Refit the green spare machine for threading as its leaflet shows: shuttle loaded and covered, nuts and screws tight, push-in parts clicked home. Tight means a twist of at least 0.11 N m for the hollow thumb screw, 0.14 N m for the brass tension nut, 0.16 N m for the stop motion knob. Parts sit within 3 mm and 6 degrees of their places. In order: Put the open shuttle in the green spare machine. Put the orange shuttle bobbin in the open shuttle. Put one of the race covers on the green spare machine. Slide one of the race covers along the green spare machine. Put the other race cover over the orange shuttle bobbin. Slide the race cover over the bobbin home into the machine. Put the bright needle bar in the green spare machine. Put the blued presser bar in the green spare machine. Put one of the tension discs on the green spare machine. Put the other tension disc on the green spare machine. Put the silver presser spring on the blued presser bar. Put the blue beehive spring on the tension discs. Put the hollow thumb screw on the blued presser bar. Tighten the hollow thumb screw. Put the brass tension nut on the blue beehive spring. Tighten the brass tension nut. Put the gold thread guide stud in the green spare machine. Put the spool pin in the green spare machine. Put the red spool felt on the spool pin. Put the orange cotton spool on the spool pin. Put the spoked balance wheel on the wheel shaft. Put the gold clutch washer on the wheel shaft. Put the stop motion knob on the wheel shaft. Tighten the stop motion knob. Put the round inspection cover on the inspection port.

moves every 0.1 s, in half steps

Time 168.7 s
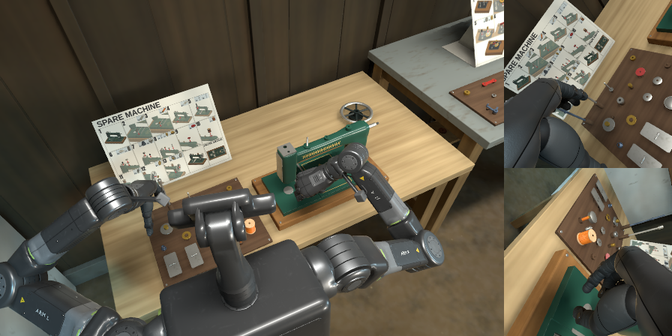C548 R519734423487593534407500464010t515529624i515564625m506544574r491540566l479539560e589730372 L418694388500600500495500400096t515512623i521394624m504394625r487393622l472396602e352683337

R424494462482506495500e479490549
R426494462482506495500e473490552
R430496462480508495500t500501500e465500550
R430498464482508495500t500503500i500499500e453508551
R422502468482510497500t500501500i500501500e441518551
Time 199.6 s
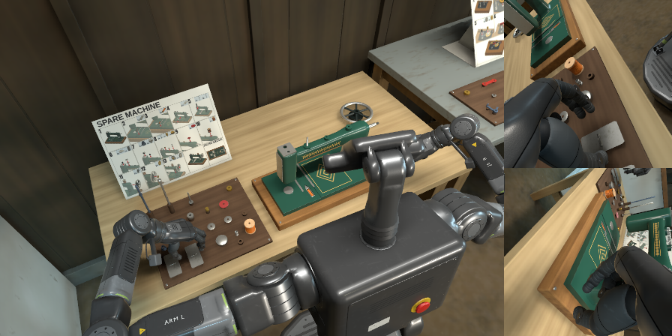C548 R600734454479586546409500459010t515529624i515564625m506543575r490540566l478539559e665725387 L432740384500600500413500451052t515487624i524420626m507420625r490460566l478461559e416682300

L510542497500514500500
L510538499500512502500
L506524500
hold
hold
hold
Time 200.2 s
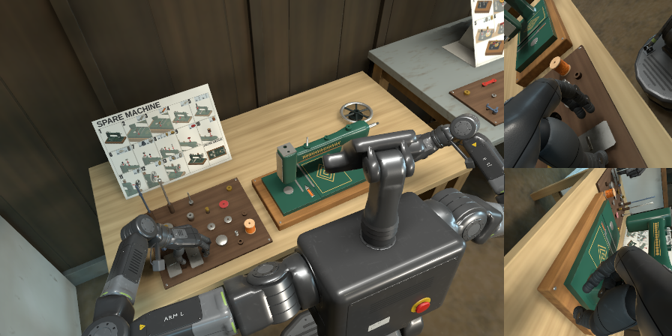C548 R600734454479586546409500459010t515529624i515564625m506543575r490540566l478539559e665725387 L434748384500600500409499458052t515487624i524420626m507420625r490460566l478461559e415685302

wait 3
L500498502
L500500504
hold
hold
Lt500499500i500501500m500501500
L500502500t500497500i500502500m500502500
L500506500t500492499i500504499m500504499r500499498l501500498
